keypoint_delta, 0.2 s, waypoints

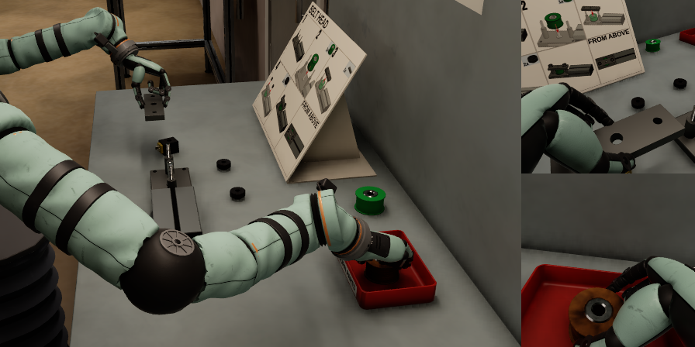R 197 633 897, 11 82 56, 98 0 -19, 38, tips 14 5 105, 14 71 105, 5 38 53. L -230 545 1362, 10 82 -57, -98 0 -17, 21, tips 13 -16 104, 13 -63 105, 5 -37 53. Base. Camera 664, 0 47 88, 100 0 0

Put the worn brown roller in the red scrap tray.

R500490501490500502511500498t499493500i499508500m500498505 L500500500515499503485499497t503474492i503525492m500500500 B500500500
